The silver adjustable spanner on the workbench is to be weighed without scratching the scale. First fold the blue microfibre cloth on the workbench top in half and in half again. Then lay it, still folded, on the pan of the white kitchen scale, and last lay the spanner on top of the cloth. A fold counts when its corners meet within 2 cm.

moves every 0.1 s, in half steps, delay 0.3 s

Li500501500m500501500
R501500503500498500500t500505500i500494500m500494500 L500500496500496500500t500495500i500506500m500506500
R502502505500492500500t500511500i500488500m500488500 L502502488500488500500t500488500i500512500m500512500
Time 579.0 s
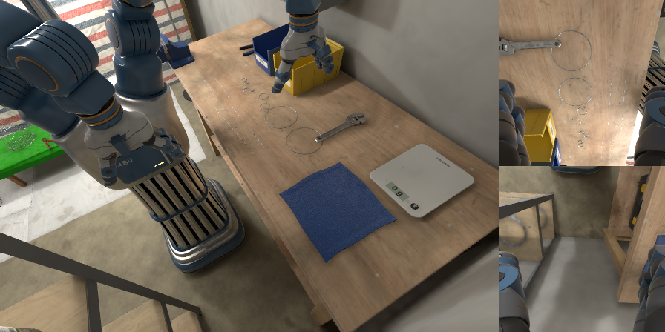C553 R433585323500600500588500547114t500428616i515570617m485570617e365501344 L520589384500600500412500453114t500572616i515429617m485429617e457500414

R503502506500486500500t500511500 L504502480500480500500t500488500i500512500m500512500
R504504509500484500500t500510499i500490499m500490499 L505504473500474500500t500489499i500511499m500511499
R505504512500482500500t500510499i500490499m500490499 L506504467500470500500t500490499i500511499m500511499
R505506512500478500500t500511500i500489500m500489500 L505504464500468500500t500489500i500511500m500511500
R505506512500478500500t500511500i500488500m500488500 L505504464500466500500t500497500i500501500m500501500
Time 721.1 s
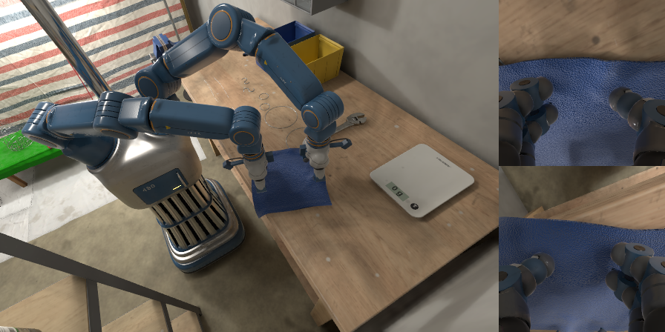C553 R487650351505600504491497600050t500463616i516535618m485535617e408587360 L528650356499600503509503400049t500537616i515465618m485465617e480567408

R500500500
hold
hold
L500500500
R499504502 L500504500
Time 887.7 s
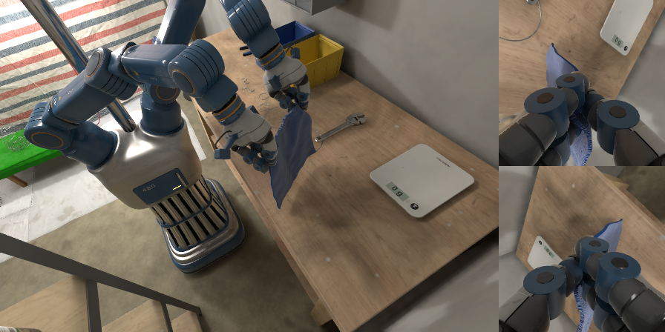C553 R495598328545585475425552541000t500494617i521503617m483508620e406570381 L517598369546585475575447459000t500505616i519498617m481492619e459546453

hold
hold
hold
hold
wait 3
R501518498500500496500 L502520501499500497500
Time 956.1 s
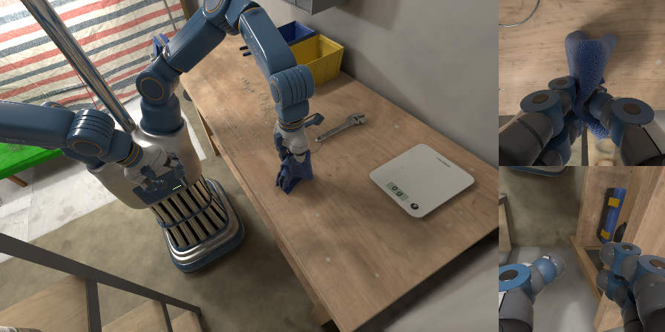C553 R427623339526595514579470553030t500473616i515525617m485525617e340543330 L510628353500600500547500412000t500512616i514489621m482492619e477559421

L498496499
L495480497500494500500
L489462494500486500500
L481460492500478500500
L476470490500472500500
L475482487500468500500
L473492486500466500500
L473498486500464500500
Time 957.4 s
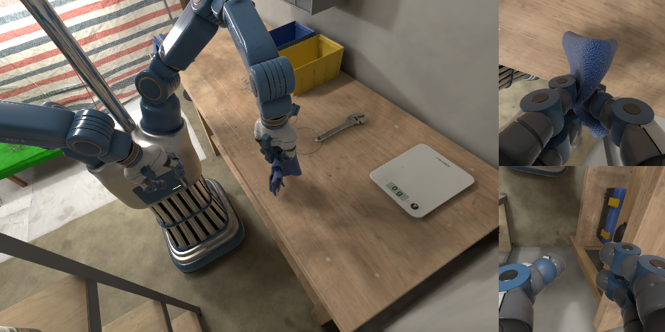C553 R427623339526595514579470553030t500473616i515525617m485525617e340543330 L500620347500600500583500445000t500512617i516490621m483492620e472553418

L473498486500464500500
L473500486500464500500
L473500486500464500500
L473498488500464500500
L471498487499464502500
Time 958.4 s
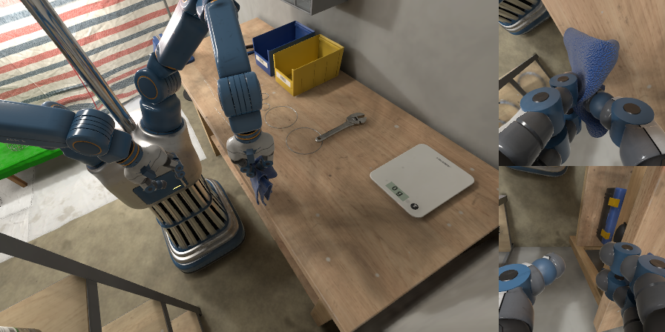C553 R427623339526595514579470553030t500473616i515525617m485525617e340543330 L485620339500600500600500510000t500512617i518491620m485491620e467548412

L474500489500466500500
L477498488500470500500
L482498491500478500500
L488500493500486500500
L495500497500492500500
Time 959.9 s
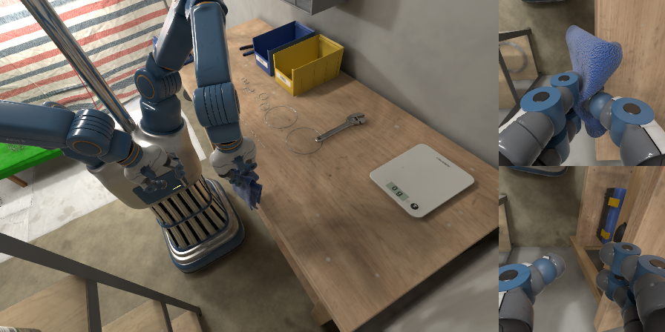C553 R427623339526595514579470553030t500473616i515525617m485525617e340543330 L476620335500600500589500547000t500512617i519492619m486491620e464546408

hold
hold
L499512502
L501524503
L504530502
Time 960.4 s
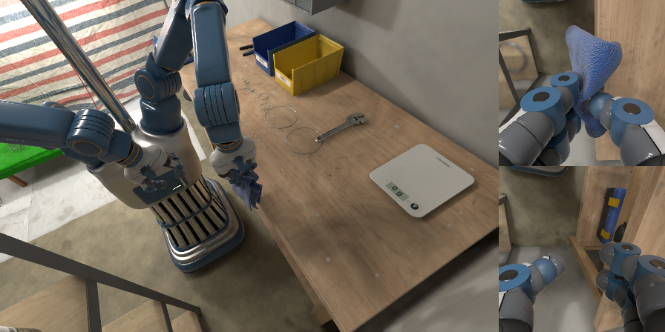C553 R427623339526595514579470553030t500473616i515525617m485525617e340543330 L476620335500600500589500547000t500512617i519492619m486491620e464546408

L504530502
L508526506
L513520509
L521512511
L527506514
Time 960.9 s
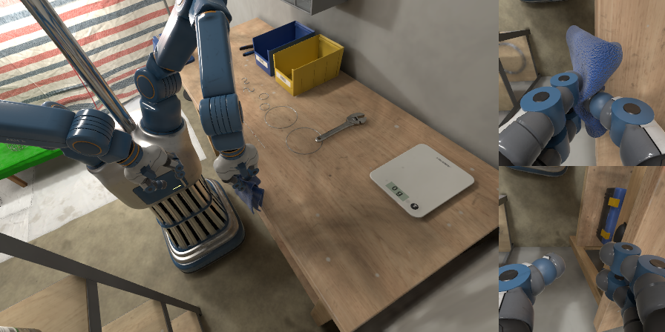C553 R427623339526595514579470553030t500473616i515525617m485525617e340543330 L477628335500600500589500547000t500512617i519492619m486491620e465548408

L527502517
L527500517
L527498514
L523498512
L513500509
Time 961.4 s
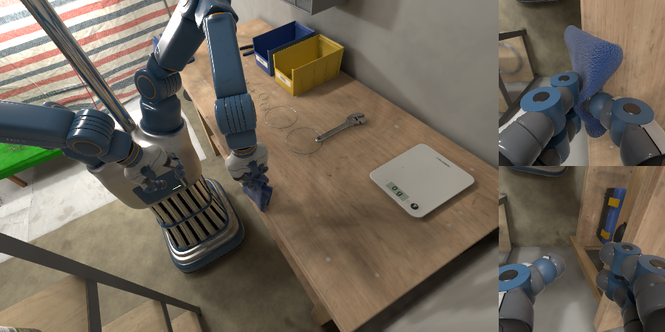C553 R427623339526595514579470553030t500473616i515525617m485525617e340543330 L484630339500600500589500546000t500512617i519492619m486491620e467549410

L503500504e506506505
Le505506503
hold
hold
hold
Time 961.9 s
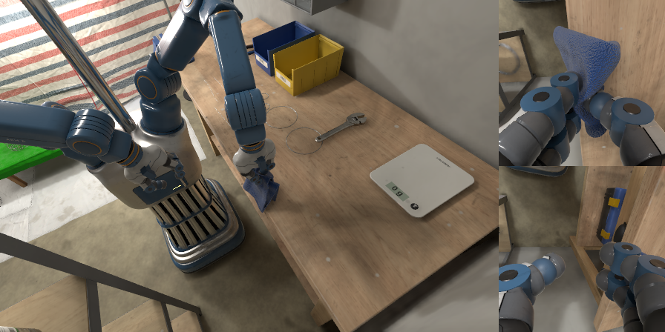C553 R427623339526595514579470553030t500473616i515525617m485525617e340543330 L487630341500600500589500546000t500512617i519492619m486491620e468550411

hold
L498506499504498493500
L496516498507498486500
L491522495510500481500
L488528493513500475500
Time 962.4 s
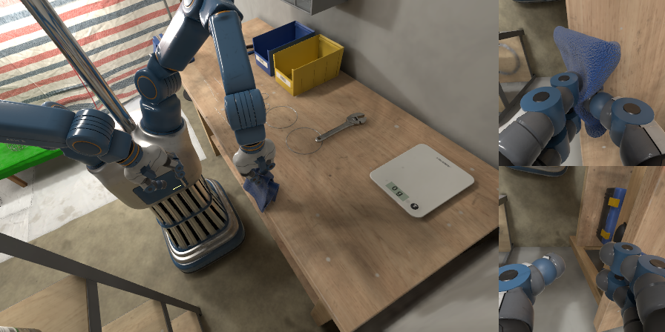C553 R427623339526595514579470553030t500473616i515525617m485525617e340543330 L487630341502600501588498547000t500512617i519492619m486491620e468550411

L482530491514500473500
L479532489513500475500
L481534490510500481500
L485536494506500489500
L496534500500498500500
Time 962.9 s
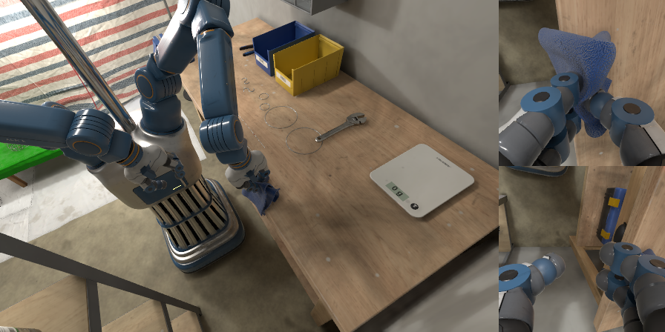C553 R427623339526595514579470553030t500473616i515525617m485525617e340543330 L483638338523596513585474545000t500513617i519493619m486491620e466551401

L508532506494500511500t500484489
L519526512490500519500
L525520513487500525500
L525514513485500524500
L525510513486500522500
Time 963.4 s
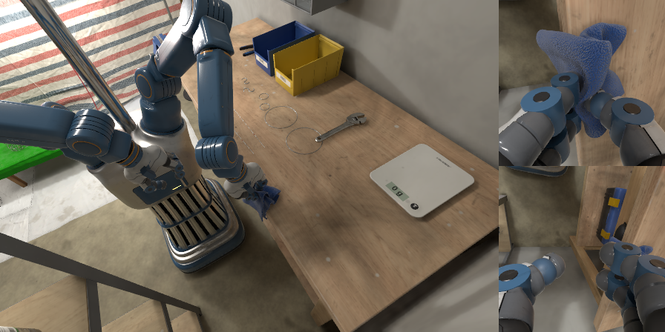C553 R427623339526595514579470553030t500473616i515525617m485525617e340543330 L483647339520597512586477546000t500513617i519493619m486491620e468555399

L519506510490500519500
L516504508493500514500
L509502505
L503502504499500502500
hold
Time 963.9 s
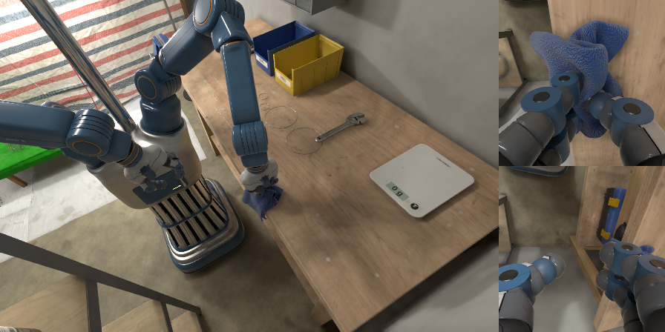C553 R427623339526595514579470553030t500473616i515525617m485525617e340543330 L489649341501600501588499547000t500512617i519493619m486491620e474558407

hold
hold
hold
hold
L492504498500500500500
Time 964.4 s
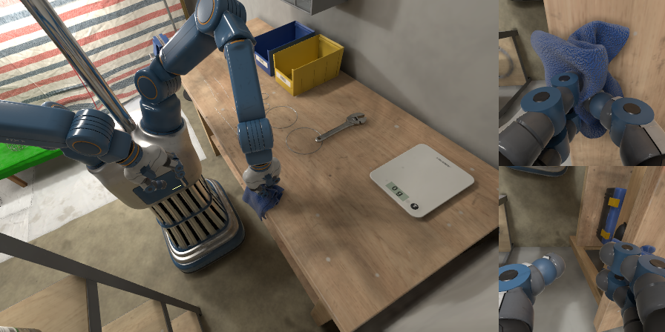C553 R427623339526595514579470553030t500473616i515525617m485525617e340543330 L490649342500600500588500547000t500512617i519493619m486491620e474558408

L487506495
L488504496
hold
hold
hold
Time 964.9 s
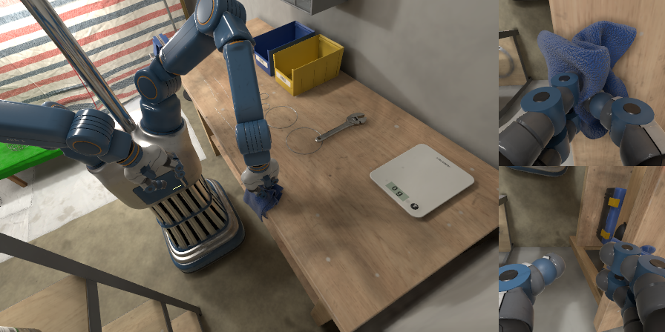C553 R427623339526595514579470553030t500473616i515525617m485525617e340543330 L488650341500600500588500547000t500512617i519493619m486491620e474558407

L500502500
L500506500
L500508500
hold
L499504502
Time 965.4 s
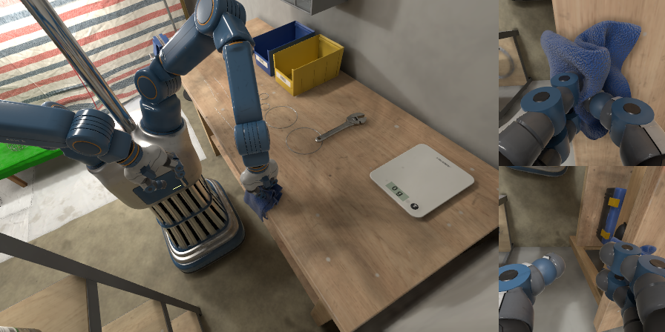C553 R427623339526595514579470553030t500473616i515525617m485525617e340543330 L488650341500600500588500547000t500512617i519493619m486491620e474558407

L499506502
hold
L500504500
hold
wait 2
L505504503
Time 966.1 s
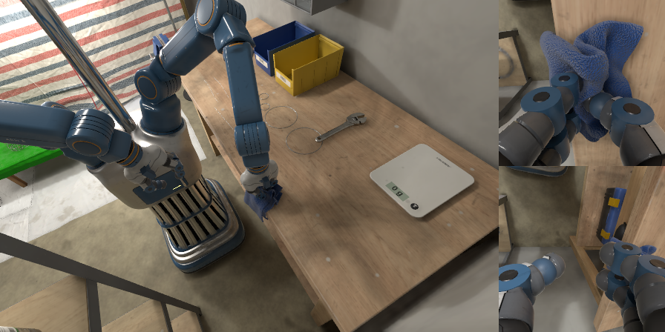C553 R427623339526595514579470553030t500473616i515525617m485525617e340543330 L488651341500600500588500547000t500512617i519493619m486491620e474559407

L514504503
L522504505
L529504509
L534504509
L536504510
L540506510
L542506511
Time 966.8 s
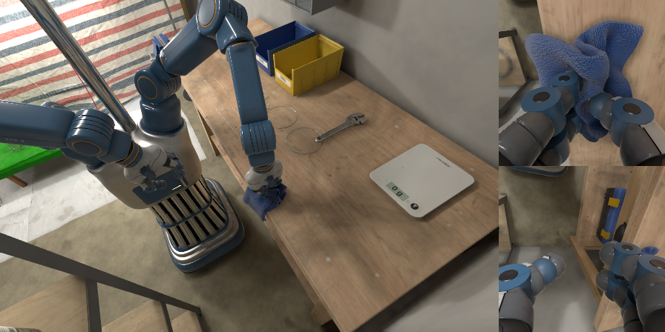C553 R427623339526595514579470553030t500473616i515525617m485525617e340543330 L493651342500600500588500547000t500512617i519493619m486491620e475560408

L542504511
L544504512
L542504511
L540504510
L536506510
